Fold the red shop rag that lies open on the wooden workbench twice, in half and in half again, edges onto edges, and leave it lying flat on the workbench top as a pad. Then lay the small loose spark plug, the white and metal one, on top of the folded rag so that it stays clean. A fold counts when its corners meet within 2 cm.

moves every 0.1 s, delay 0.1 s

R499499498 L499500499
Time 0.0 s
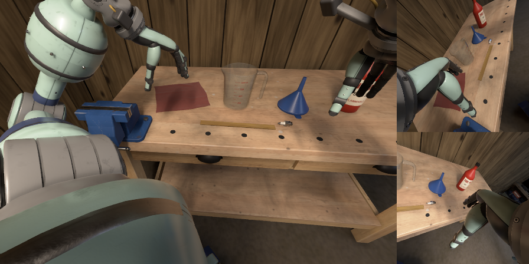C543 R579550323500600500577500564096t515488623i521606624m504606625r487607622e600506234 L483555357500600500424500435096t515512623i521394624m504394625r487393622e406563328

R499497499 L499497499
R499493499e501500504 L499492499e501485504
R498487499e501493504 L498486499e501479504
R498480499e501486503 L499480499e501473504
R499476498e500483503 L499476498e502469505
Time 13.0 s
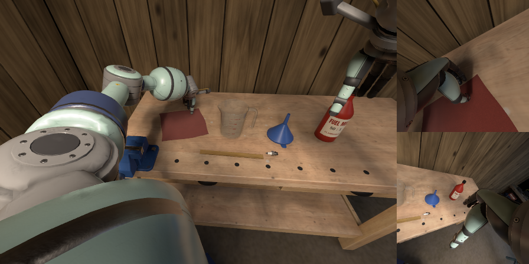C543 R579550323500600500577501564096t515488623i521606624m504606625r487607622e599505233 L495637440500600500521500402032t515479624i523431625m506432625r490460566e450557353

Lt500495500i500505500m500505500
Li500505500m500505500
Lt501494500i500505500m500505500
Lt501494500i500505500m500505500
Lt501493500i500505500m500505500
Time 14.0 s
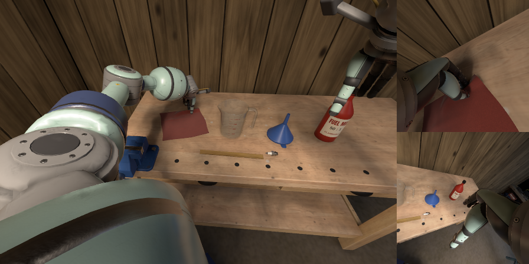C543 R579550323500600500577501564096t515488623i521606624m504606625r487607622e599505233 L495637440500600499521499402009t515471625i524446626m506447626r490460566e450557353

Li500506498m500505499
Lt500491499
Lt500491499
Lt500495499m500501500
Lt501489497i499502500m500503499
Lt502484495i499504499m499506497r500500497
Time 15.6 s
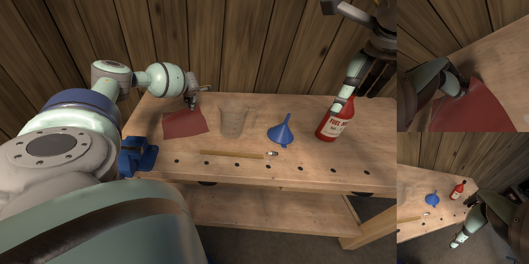C543 R579550323500600499577501564096t515488623i521606624m504606625r487607622e599505233 L497629434502600501522500402000t514465625i523454624m506453625r490459558e443552352

L511492466500499499500r500499499
L512501465499499498500r500498499
L511509466
L511514467500499499500
L508518472500499499500
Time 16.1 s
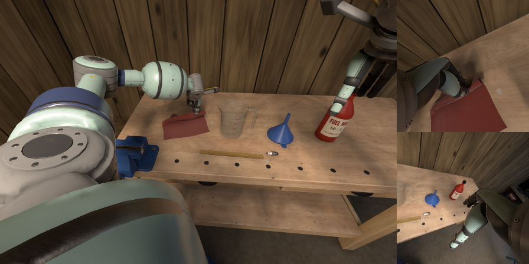C543 R579550323500600499577501564096t515488623i521606624m504606625r487607622e599505233 L503626418504600501524500403000t514465625i523454624m506453625r490457556e436550350

L506519479500499498500
L503517487
L501514493
L500507497500500499500
hold
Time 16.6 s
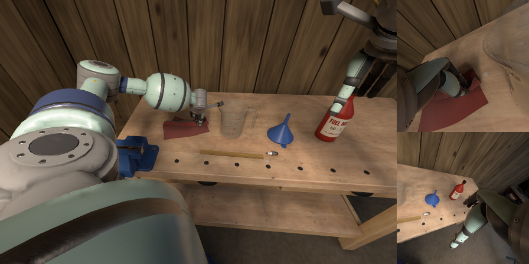C543 R579550323500600499577501564096t515488623i521606624m504606625r487607622e599505233 L506635409506600502525500403000t514465625i523454624m506453625r490457555e437553350

hold
hold
Lt502485495i499503499m500504498r500501501
Lt501497498i501491502m501492500r500502504
Lt501510499i502479502m501481500r500501505
Lt501516500i501476502m500476501r500503507
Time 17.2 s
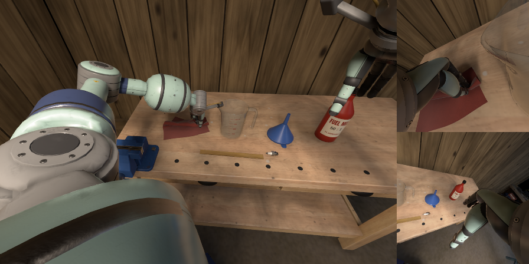C543 R579550323500600499577501564096t515488623i521606624m504606625r487607622e599505233 L506635408507600501525500403000t514464625i524452625m506451625r490458557e437553350

Lt500516500i500479499m500481500r500502507
Lr500501505
Li499496499
hold
hold
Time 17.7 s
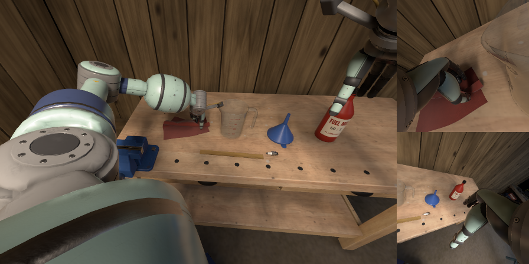C543 R579550323500600499577501564096t515488623i521606624m504606625r487607622e599505233 L506635408507600501525500403039t515480624i524426626m506426625r490460566e437553350

hold
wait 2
L500499494
L502500488
L504500481e512500504
L505500477e512500504
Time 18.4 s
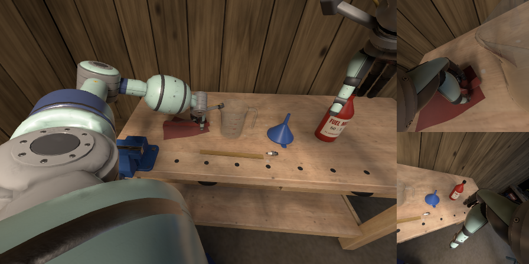C543 R579550323500600499577501564096t515488623i521606624m504606625r487607622e599505233 L507636405507600501525500403039t515481624i524427626m506426625r490460566e436553349

L506499474e510503503
L505500473
L504492478
L502476487
L496464498
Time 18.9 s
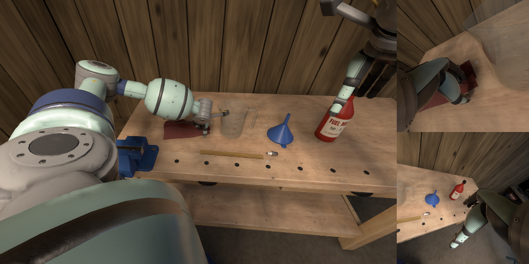C543 R579550323500600499577501564096t515488623i521606624m504606625r487607622e599505233 L510633394507600502525500403039t515481624i524427626m506426625r490460566e436552349

L487461509500501501500
L477469519499503501500
L470481527499504501500
L465491532500504501500
L464496534500504502500
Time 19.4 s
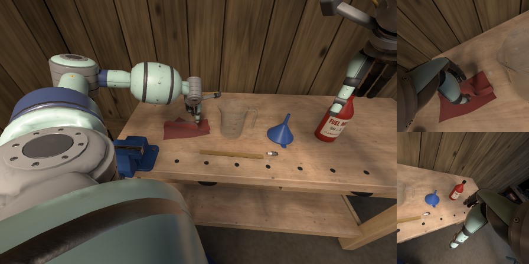C543 R579550323500600499577501564096t515488623i521606624m504606625r487607622e599505233 L500619402505600501521500402039t515481624i524427626m506426625r490460566e426547346

L465502533500504502500
L465509532500504502500
L467514529500504501500
L471516524500504501500
L477515519500504502500
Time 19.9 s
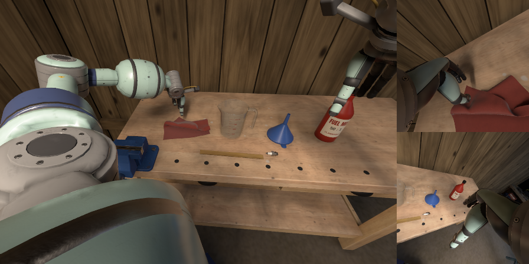C543 R579550323500600499577501564096t515488623i521606624m504606625r487607622e599505233 L483623420502600500514499401039t515481624i524427626m506426625r490460566e421546343

L483512513501504502500
L490506508501504501500
L495502503
hold
hold
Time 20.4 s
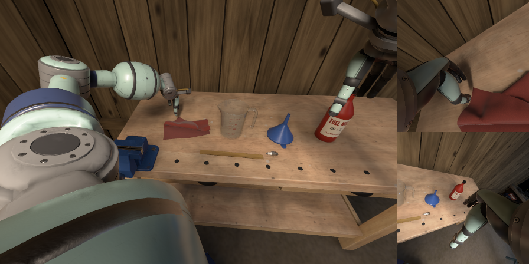C543 R579550323500600499577501564096t515488623i521606624m504606625r487607622e599505233 L477627425500600500508500400039t515481624i524427626m506426625r490460566e421547343

L503511496500497500500
L506523494500494500500e525509513
L506525495500495500500
L503517499501497500500
L500510498
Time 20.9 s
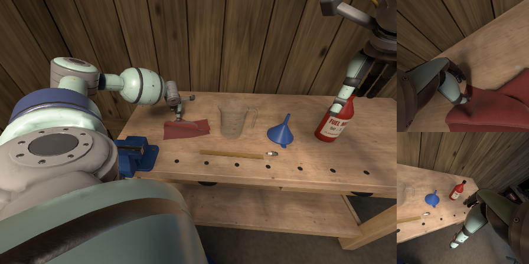C543 R579550323500600499577501564096t515488623i521606624m504606625r487607622e599505233 L479635424500600500514500401039t515481624i524427626m506426625r490460566e425549345

L498503498500499500500
hold
hold
Lt500499501i500502500m500501501
Lt500496500i500505500m500505500
L499502498t500495500i500505500
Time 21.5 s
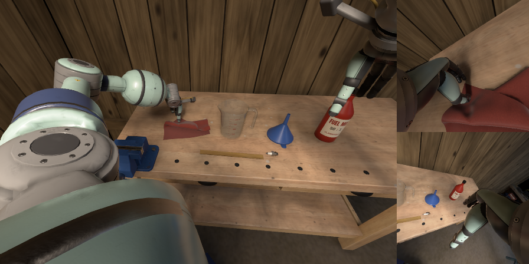C543 R579550323500600499577501564096t515488623i521606624m504606625r487607622e599505233 L479637424500600500515500401039t515480624i524427626m506426625r490460566e427550346

Lt500495500i500506500m500506500
Li500506500m500505500
Lt501495500i500506500m500505500
Lt501495500i500506500m500505500
Lt501494500i500506500m500505500
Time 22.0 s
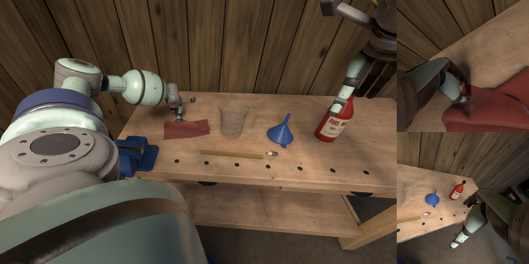C543 R579550323500600500577501564096t515488623i521606624m504606625r487607622e599505233 L479637424500600500515500401027t514477625i524436626m506434625r490460566e427550346

L498502500t501494500i500506500m500505500
Lt500493500i500506500m500505500
Lt500493500i500506500m500505500
Lt500493500i500507500m500505500
Lt501492499i500507499m500506500
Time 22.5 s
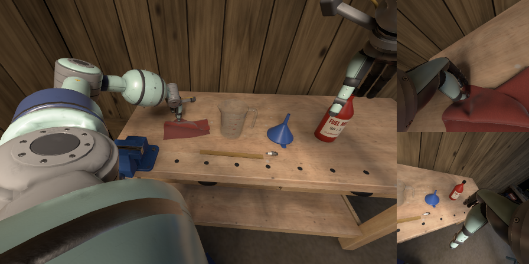C543 R579550323500600499577501564096t515488623i521606624m504606625r487607622e599505233 L479637424500600500515500401014t514472625i524444626m506442626r490460566e427550346

Lt501491499i500507498m500506500
Lt501491499m500506499
Lm500506499
Lt500493500
Lt500493499m500503500
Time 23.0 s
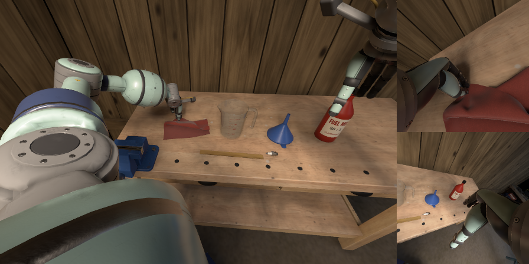C543 R579550323500600499577501564096t515488623i521606624m504606625r487607622e599505233 L479637424500600500515500401000t515464625i524453624m506451625r490460566e427550346

Lt500492499
Lt500491499
Lt500493498i499499501
Lt501488496i498502500m499506497r500500499
Lt501483494i498505498m499508496r500500497
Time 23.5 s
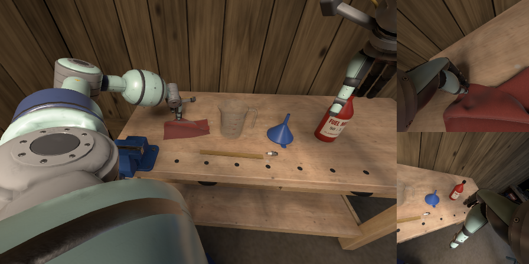C543 R579550323500600500577501564096t515488623i521606624m504606625r487607622e599505233 L479637424500600500515500401000t515462626i524452625m507451626r490460566e427550346

Lt501483494i498506498m499509496
Lr500500497
Li498505498r500500497
Lm498506496
Lr500500497
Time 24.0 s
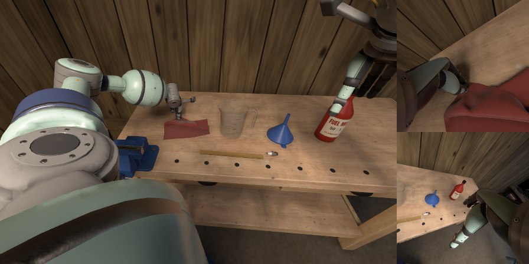C543 R579550323500600499577501564096t515488623i521606624m504606625r487607622e599505233 L479637424500600500515500401000t516459625i523452625m508454626r490460562e427550346

Lr500499497
hold
Lr500499498
Lr500499498
hold
Lr500499499
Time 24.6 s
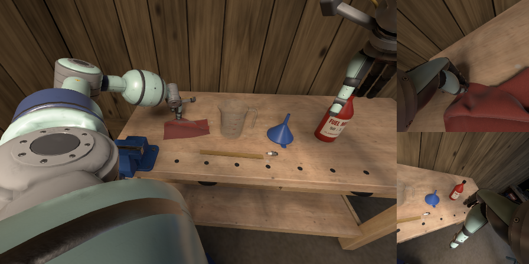C543 R579550323500600499577501564096t515488623i521606624m504606625r487607622e599505233 L479637424500600500515500401000t515458625i523452625m507453626r490458556e427550346

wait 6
L497493496
L496485493
L497481493
L497483494
L498489496
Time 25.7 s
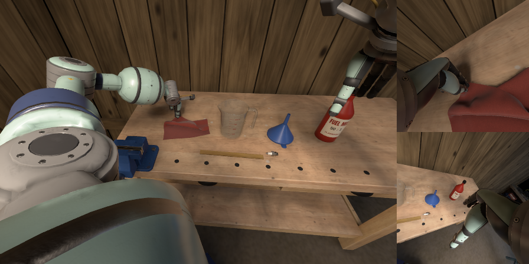C543 R579550323500600499577501564096t515488623i521606624m504606625r487607622e599505233 L479632422500600500515500401000t516458625i524451625m507453625r490458556e423548344

hold
hold
hold
hold
hold
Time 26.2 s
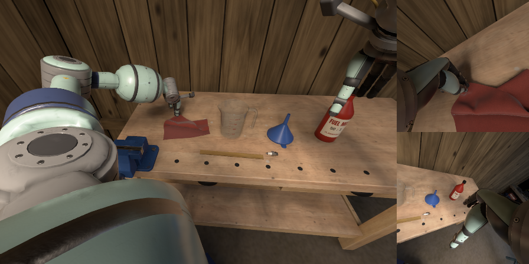C543 R579550323500600499577501564096t515488623i521606624m504606625r487607622e599505233 L478630421500600500515500401000t516458625i524451625m507453625r490458556e422548343

L497494492500507500500
L495490486500514500500
L492487479500517500500
L490488473500517500500
L489493469499517500500
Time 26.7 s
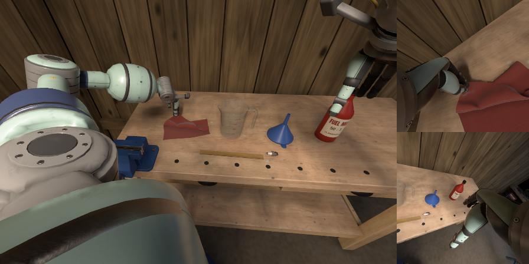C543 R579550323500600499577501564096t515488623i521606624m504606625r487607622e599505233 L477626417500600500499500400000t516458625i524451625m507453625r490458556e415545339

L489500468499518500500
L490508469499517499500
L490514472500517499500
L491518478500517500500
L493519484500517500500
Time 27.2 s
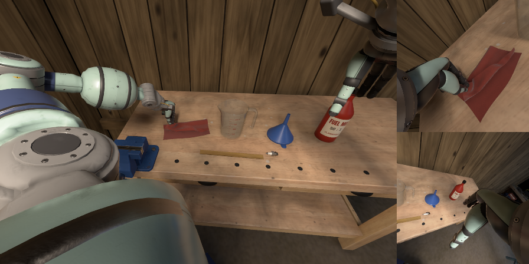C543 R579550323500600499577501564096t515488623i521606624m504606625r487607622e599505233 L472628401500600500467500405000t516457625i524451625m507453625r490458556e404541329

L496517490499517500500
L497513494499516500500
L499506498500510500500
hold
hold
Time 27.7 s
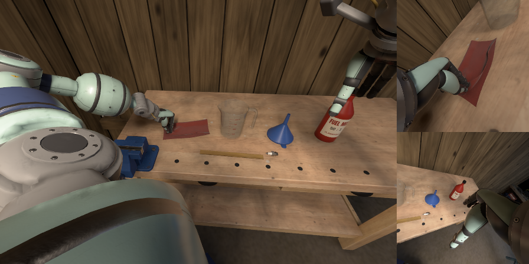C543 R579550323500600499577501564096t515488623i521606624m504606625r487607622e599505233 L470635397499600500443499418000t516457625i524451625m507453625r490458556e404540329

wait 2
Lt500489495i498505498m499504497
Lt500499498i500497500m500495499r500501504
Lt499511500i500488501m500485502r500502508
Lt499515501i501486501m501485501r500501507
Lt499513501i500488500m500486501r500501506
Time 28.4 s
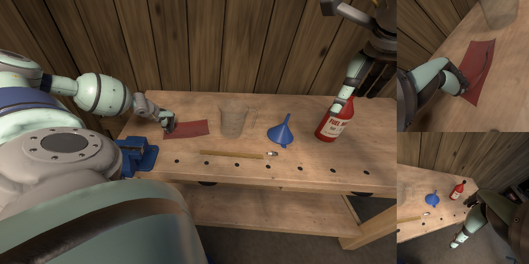C543 R579550323500600499577501564096t515488623i521606624m504606625r487607622e599505233 L470635397499600500443499418000t516459624i524447626m507448625r490459560e404540329

Lt500508500i500493499m499493499
hold
Lt500501500
hold
hold
hold
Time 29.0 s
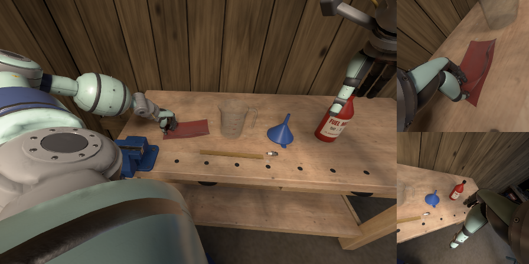C543 R579550323500600499577501564096t515488623i521606624m504606625r487607622e599505233 L470635397499600500443499418023t515472625i524434625m506435625r490460566e404540329

hold
L499495499
L500487499
L502483504499500501500e505506507
L507483511497500501500
L510487514497500502500
L509493513497500503500
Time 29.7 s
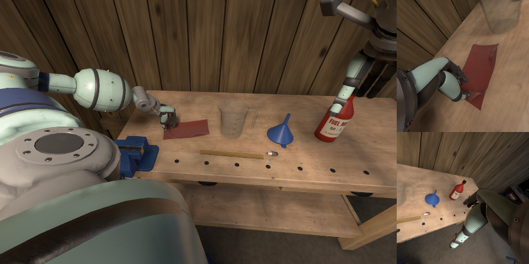C543 R579550323500600499577501564096t515488623i521606624m504606625r487607622e599505233 L472630399498600498443497418023t515472625i524434625m506435625r490460566e404540329

L506497509497500502500
L502499503
hold
hold
hold
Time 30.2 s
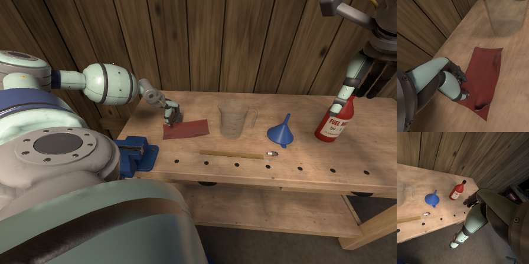C543 R579550323500600499577501564096t515488623i521606624m504606625r487607622e599505233 L475628403496600494443492418023t515472625i524434625m506434625r490460566e407541332

L498500497t500496500i500503500m500503500
L497501495500499500500t500494500i500504500m500505500
L495503492500498500500i500504500
L494505490t500495500i500505500m500505500
L493509489500499500500t500495500i500505500m500505500
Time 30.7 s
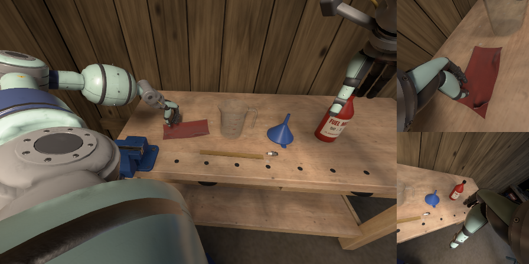C543 R579550323500600499577501564096t515488623i521606624m504606625r487607622e599505233 L474629401496600494444492418014t515467625i524438625m506439625r490460566e406541331

L494513490500499500500t500495500i500505500m500505500
L496515494500498500500t500498499i500501500m500501500
L498513497t501493498i499503499m500503499r500500499
L499510498t500499500i499500500m500501500r500500501
L499507499t500496499i499503499m500503499r500500499
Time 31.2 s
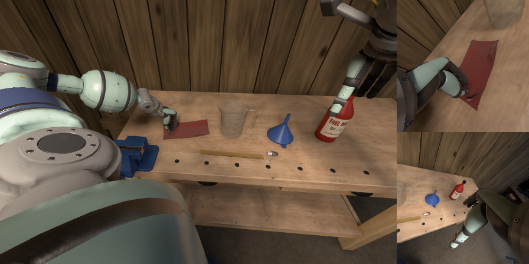C543 R579550323500600499577501564096t515488623i521606624m504606625r487607622e599505233 L472635398496600494446493416003t515461624i524443625m506444625r490460566e406541331

L499503499t500493498i500504499m500503499r500500497
Lt501490497i500505499m500505498
Li500503499m500503498r500500497
Lt500506502i500498501m500498501r500500503
hold
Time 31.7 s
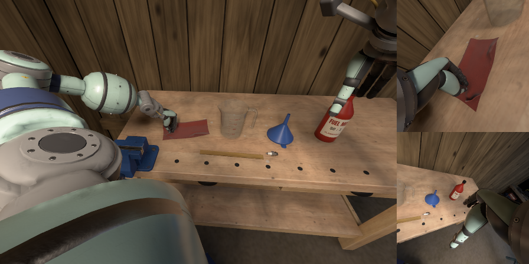C543 R579550323500600499577501564096t515488623i521606624m504606625r487607622e599505233 L472637398496600494446493416000t516456623i523447624m506447624r490460562e406542332

Li500497501
Li501497502
hold
hold
Li501496501
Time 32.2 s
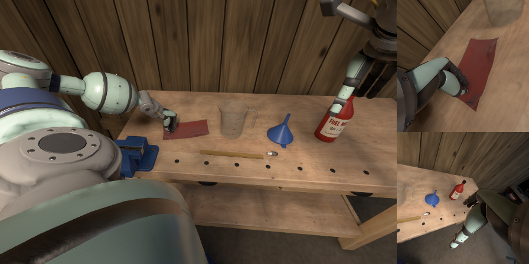C543 R579550323500600499577501564096t515488623i521606624m504606625r487607622e599505233 L472637398496600494446493416001t515461625i523446625m506445625r490460566e406542332

hold
L499501499t500503500i501492501m500496501
L498501498t500507500i501487501m500492501
L498501497t500510500i500482500m500489500
L498501497t500511500i500479499m500486500
L498501497t500512500i499478499m500484500
L497501497t500512500i499479498m500482499
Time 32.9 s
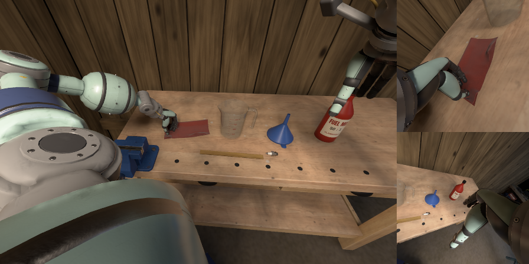C543 R579550323500600499577501564096t515488623i521606624m504606625r487607622e599505233 L471636397496600494446493416022t515471625i523432625m506435625r490460566e406541331

L497501497t500512500i499481498m500482499
L498501497t500512500i500483498m500482498
L498500497t500511500i500485499m500482499
L498500497t500510500i501494501m500484499
L498500497i501506503
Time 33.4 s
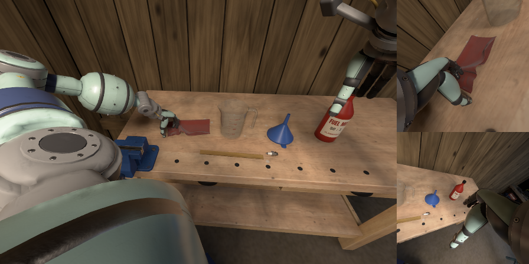C543 R579550323500600499577501564096t515488623i521606624m504606625r487607622e599505233 L471636396496600494446493416068t515489625i523403622m506409623r490460566e405541330

L498500496i501510503m500495501
L497500496i500510502m500500501
L497501496i500508501m500507502
L497501496i500507501m500510502
L497501496m500511502
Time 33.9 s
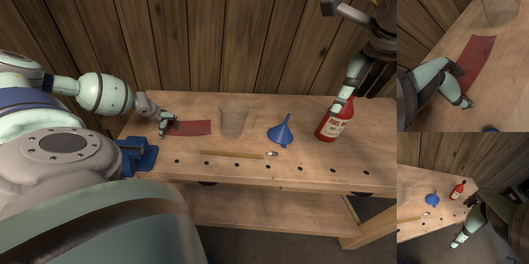C543 R579550323500600499577501564096t515488623i521606624m504606625r487607622e599505233 L470636395496600494446493416075t515495625i523409625m506401624r490460566e404540330

L497501496m500509501
L497502496i500502500m500506501
L497502496m500504500
L497502496
L497502496i500499500m500501500
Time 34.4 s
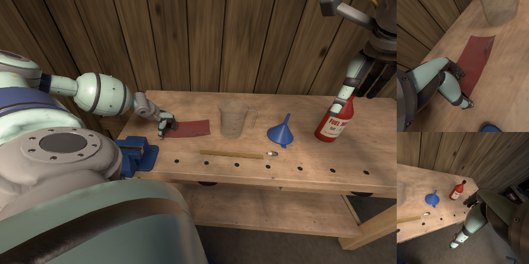C543 R579550323500600499577501564096t515488623i521606624m504606625r487607622e599505233 L469636394496600494446493416067t515495625i524414626m506413625r490460566e403540329

L497501496
L496501496i500499500
Li500499500m500499500
L497502497
Lm501498500
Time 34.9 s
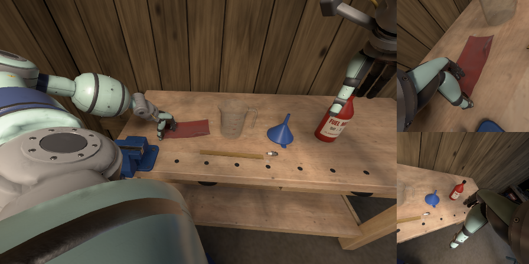C543 R579550323500600499577501564096t515488623i521606624m504606625r487607622e599505233 L468636392496600494446493416068t515495625i524412626m506413625r490460566e403539328

hold
hold
L499492499t500499500i500502500m500503500
L500481499500502500500t500496500i500505500m500506500
L504473501500507499500t500492500i500508500m499509500
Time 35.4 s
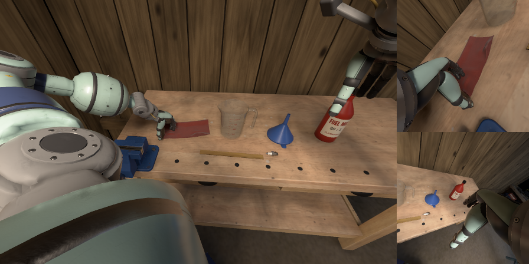C543 R579550323500600499577501564096t515488623i521606624m504606625r487607622e599505233 L468634392496600494446493416067t515495625i524412626m507413625r490460566e402539327

L509471503500511499500t500490500i500510500m500510500
L517475506501513499500t500490500i500511500m500505500
L524482509501514499500t500492500i500505500m500505500
L529489511500514499500t500497500i500504500m500503500
L529494512500514499500t500501500i500501500m500501500
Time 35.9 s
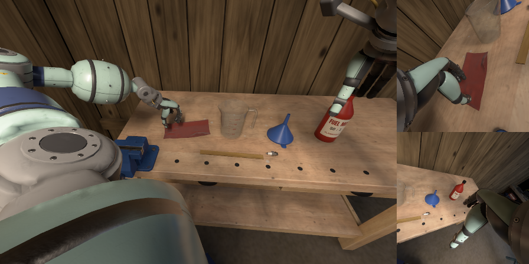C543 R579550323500600499577501564096t515488623i521606624m504606625r487607622e599505233 L477622395497600496429495430043t515482625i524425626m506424625r490460566e402538327

L530498512501514499500t500497499i500504499m500502499r500500499
L530500512501514499500t500499500i500501500m500501500r499500500
L531503512501514499500t500496500i500502500m500502500
L529505511501513499500t499500500i500499500m500500501r500500501
L530508511501514499500i500499500
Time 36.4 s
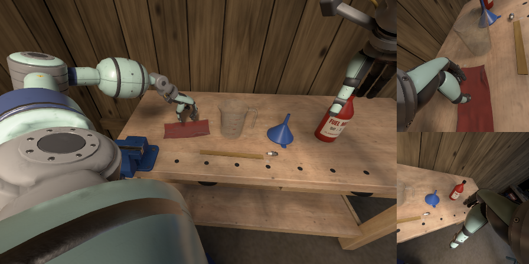C543 R579550323500600499577501564096t515488623i521606624m504606625r487607622e599505233 L493622402497600497413496450038t515480625i524428625m506427625r489460566e413543337

L528509511501514499500t500501500
L526509509501514499500e541516522
L521508508501513499500e539514519
L516505506502513499500
L510504503501513499500
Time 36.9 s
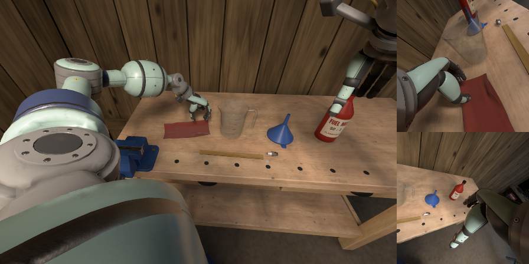C543 R579550323500600499577501564096t515488623i521606624m504606625r487607622e599505233 L507627408499600499404499473039t515480625i524427625m506426626r490460566e427549346

L505501501501508499500
hold
hold
L498499498500500500500
hold
L499501498
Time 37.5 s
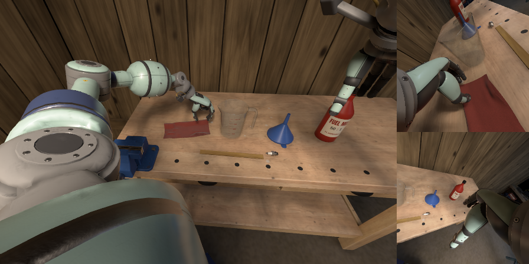C543 R579550323500600499577501564096t515488623i521606624m504606625r487607622e599505233 L510627408500600500401500483039t515480625i524427625m506426626r490460566e432552348

L499511493500502500500
L500521488500504500500
L500523490500503500500
L499518494500502500500
L498509498
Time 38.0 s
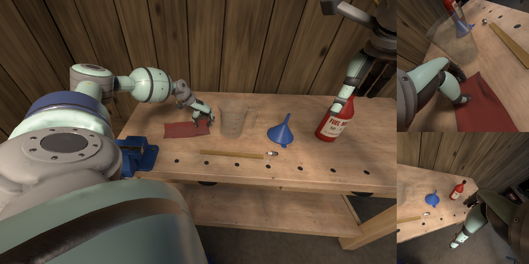C543 R579550323500600499577501564096t515488623i521606624m504606625r487607622e599505233 L510635405500600500401500487039t515480625i524427625m506426626r490460566e432554348

L499503498
hold
hold
Lt500498500i500501500m500502500
L498502498t500494500i500504500m500505500
Li500504500
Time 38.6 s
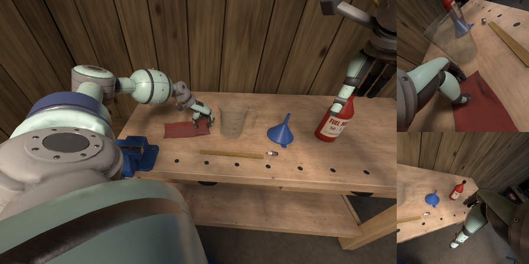C543 R579550323500600499577501564096t515488623i521606624m504606625r487607622e599505233 L510636405501600500401501488037t515480625i524428625m506427625r490460566e433555348

Lt500495500i500504500m500505500
Lt500495500i500504500m500504500
Lt500495500i500504500m500504500
Lt500495500i500504500m500504500
Lt500495499i500504500m500504500
